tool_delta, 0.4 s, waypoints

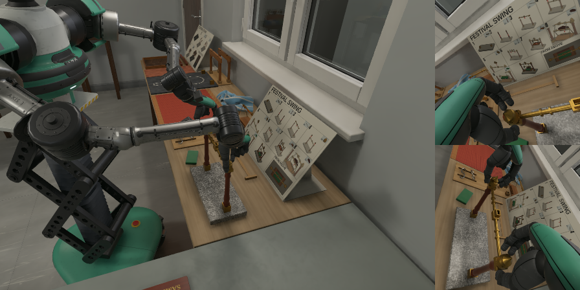R 36 473 581, 0 100 0, 22 0 98, 33, tips 15 23 124, 24 71 126, 6 71 125, -10 40 66, -21 39 60. L -34 475 789, 1 100 -1, -79 0 -61, 33, tips 15 -23 124, 24 -71 125, 6 -71 125, -10 -40 66, -21 -39 59. Base. Camera 697, 1 58 82, 100 -1 0

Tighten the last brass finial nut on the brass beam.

R500499499500500500491t500505500i500494500m500495500r500500499l501500499 L499502500500499500493t500496501i500505500m500505500r500500500l500499499 B500500499
